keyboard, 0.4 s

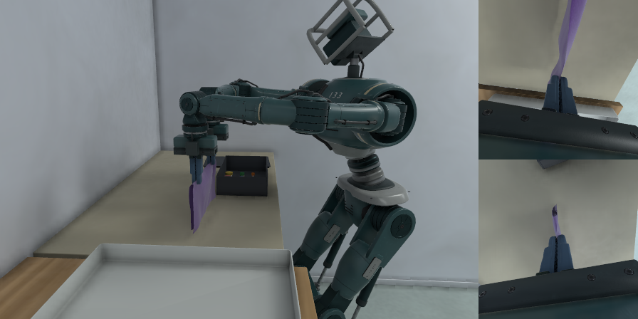R -92 299 1138, 1 100 0, 99 -1 -13, 2. L -117 300 942, 0 100 0, 99 0 -14, 2. Base. Camera 1284, 0 25 97, 100 0 0

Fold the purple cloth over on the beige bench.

R> d23 f41 s1 j1 x2 L> d22 f40 s1 x2
